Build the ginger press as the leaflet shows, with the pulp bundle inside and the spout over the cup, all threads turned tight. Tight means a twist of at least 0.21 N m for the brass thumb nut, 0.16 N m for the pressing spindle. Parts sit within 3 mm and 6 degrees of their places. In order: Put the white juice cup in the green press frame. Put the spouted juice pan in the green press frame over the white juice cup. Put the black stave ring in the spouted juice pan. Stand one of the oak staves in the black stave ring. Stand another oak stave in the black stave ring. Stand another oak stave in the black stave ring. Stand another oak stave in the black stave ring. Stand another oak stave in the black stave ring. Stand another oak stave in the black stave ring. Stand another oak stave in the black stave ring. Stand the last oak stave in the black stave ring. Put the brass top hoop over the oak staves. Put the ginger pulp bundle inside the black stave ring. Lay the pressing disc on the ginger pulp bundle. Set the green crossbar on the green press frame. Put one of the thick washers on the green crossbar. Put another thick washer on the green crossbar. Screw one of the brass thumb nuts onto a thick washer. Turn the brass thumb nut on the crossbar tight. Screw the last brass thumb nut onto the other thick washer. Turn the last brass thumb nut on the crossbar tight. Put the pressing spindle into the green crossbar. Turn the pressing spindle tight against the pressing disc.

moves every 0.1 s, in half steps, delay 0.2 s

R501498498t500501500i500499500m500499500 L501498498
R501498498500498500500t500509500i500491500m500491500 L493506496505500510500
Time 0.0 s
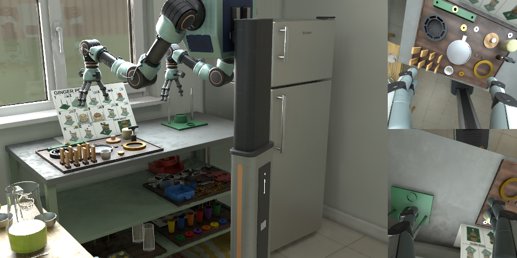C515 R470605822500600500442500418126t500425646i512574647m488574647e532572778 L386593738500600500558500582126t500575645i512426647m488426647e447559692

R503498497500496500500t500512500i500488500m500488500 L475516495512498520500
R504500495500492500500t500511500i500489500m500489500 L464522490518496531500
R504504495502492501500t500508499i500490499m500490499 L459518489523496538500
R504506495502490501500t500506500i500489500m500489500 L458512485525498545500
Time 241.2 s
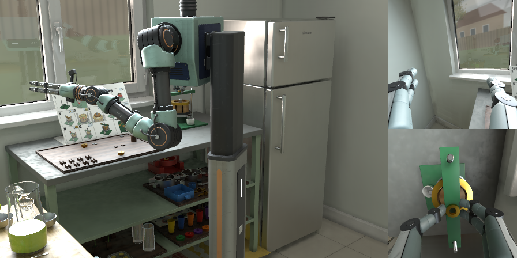C515 R477609888500600502438498579022t500481645i512520646m488520647e514553815 L355567676409492541539518590126t500575645i512426647m488426647e474601616

hold
hold
hold
R504496495t500516494i500486495m500485495
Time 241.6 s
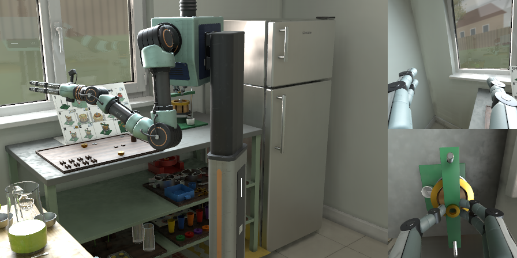C515 R477611888500600502438498579022t500481645i512520646m488520647e513553815 L355567676409492541539518590126t500575645i512426647m488426647e474601616

Rt500504499i500497499m500496499
Rt500499500i500501500m500501500
Rt500498500i500502500m500502500
Rt500497500i500503500m500503500
Rt500497500i500503500m500503500
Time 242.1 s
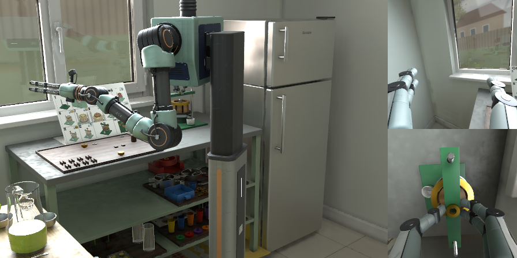C515 R477611888500600502438498579025t500479646i512522647m488522647e514553815 L355567676409492541539518590126t500575645i512426647m488426647e474601616

hold
Rt500498500i500501500
hold
Rt500499500m500500499
R500490497
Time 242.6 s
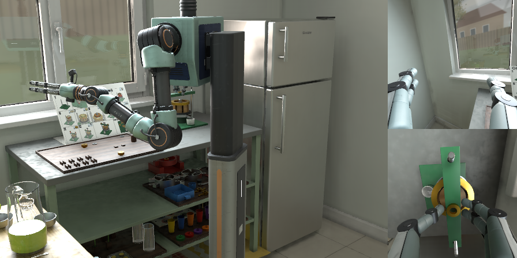C515 R477611888500600502438498579032t500475646i512525647m488525647e514553815 L355567676409492541539518590126t500575645i512426647m488426647e474601616

R500470497t500499500
R501450496
R503440497
R503450497
R501470496
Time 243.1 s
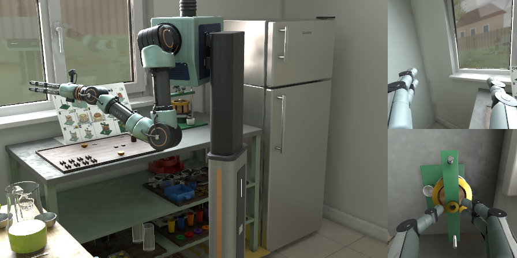C515 R477608888500600502438498579033t500475646i512525647m488525646e514552816 L355567676409492541539518590126t500575645i512426647m488426647e474601616

hold
hold
hold
hold
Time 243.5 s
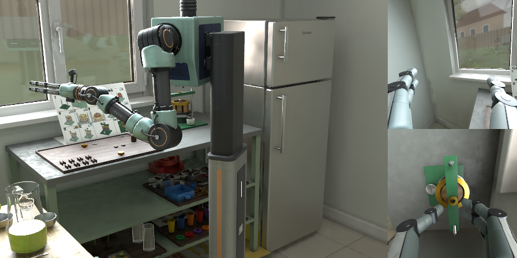C515 R477600888500600502438498579033t500474646i512525647m488525646e515550816 L355567676409492541539518590126t500575645i512426647m488426647e474601616

hold
Rt500496501i500504501m500504501
Rt500482504i500517504m500517504
Rt500465503i500530503m500532503
Rt500459499i500541499m500537500
Rm500533497
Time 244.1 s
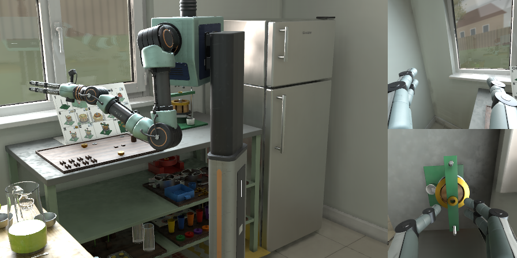C515 R477600888500600502438498579053t500464649i512534649m488534649e515550816 L355567676409491541539518590126t500575645i512426647m488426647e474601616

Rt500483496i500522496m500521496
Rt500491497
hold
Rt500498500
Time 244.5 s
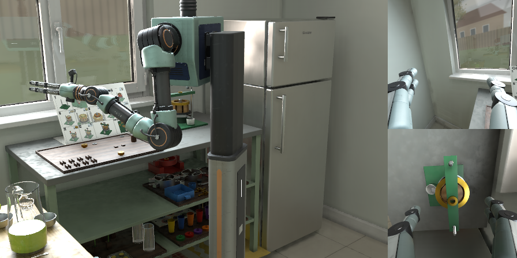C515 R477600888500600502438498579126t500428646i512571647m488571647e515550816 L355567676409492541539518590126t500575645i512426647m488426647e474601616

Rt500502500i500499500m500498500
R495492490500496500500t500513500i500490500m500490500
R484484484498490499500t500512500i500488500m500488500
R471486473498480499500t500510500i500489500m500489500
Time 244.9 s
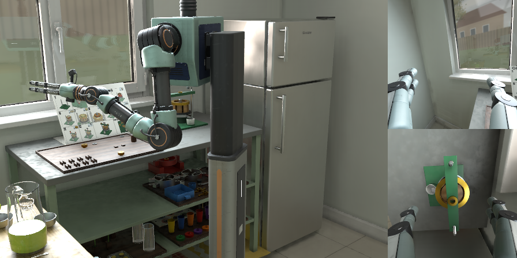C515 R477600888500600502438498579126t500427646i512573647m488572647e515550816 L355567676409492541539518590126t500575645i512426647m488426647e474601616

R457494461498472499500t500507500i500490500m500489500
R448506450498466496500t500506500i500489500m500489500
R440512444497460497500t500505500i500489500m500489500
R437518441497460497500t500506499i500490499m500489499
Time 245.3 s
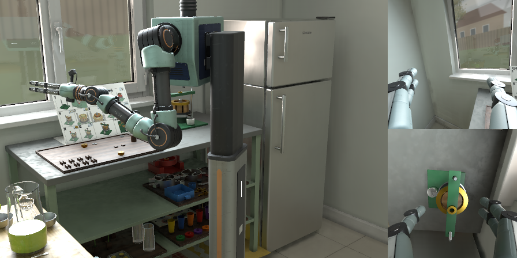C515 R470599882501600502427500568100t500440646i512558647m488557647e514552816 L355567676409492541539518590126t500575645i512426647m488426647e474601616

R438522443497460497500t500507500i500489497m500489495
R437526441496460499500t500508500i500489493m500488490
R438528443497462500500t500508500i500487486m500487485
R441532443497462500500t500509496i500488486m500489488
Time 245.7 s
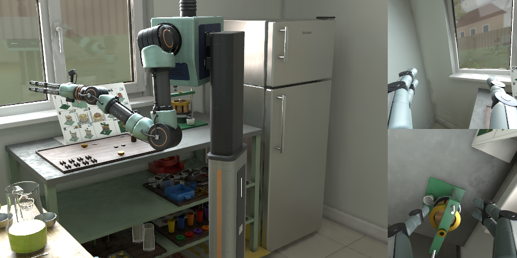C515 R457603871503600500410503544078t500448646i512544645m488542644e508558813 L355567676409492541539518590126t500575645i512426647m488426647e474601616

R444536445497462500500t500509493i500489491m500490494
R444536445499464502500t500509489i500490496m500490498
R443538444499464502500t500512487i500494499m500495499
R444538442499464502500t500510491i500495500m500495500
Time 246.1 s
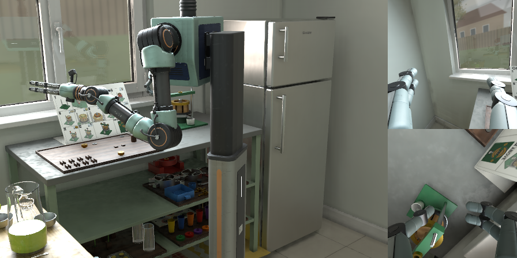C515 R445610860503600499402503519052t500459641i512529631m488528631e501565808 L355567676409492541539518590126t500575645i512426647m488426647e474601616

R446538444499464502500t500508495i500495500m500496500
R447540445499466502500t500506498
R447540445499466502500t500505499
R447540445500466503500t500507500
